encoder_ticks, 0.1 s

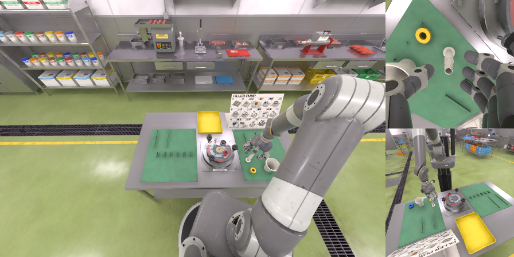R joints 2 35 -1 116 -7 33 -78, 536 -24 124, 0 0 -100, 41 91 0, 48, tips 0 -39 176, 30 32 178, 0 32 178, -30 32 178. Torso joints 905. Base. Camera 8 187 911, 55 25 -80, 41 -91 0
2073,2449,2038,3373,1968,2423,1159,48,0,-39,176,30,32,178,0,32,178,-30,32,178,905,0,0,2048

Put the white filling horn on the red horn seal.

2075,2463,2039,3374,1973,2402,1164,45,0,-36,176,30,31,178,0,31,178,-30,31,178,906,0,0,2048
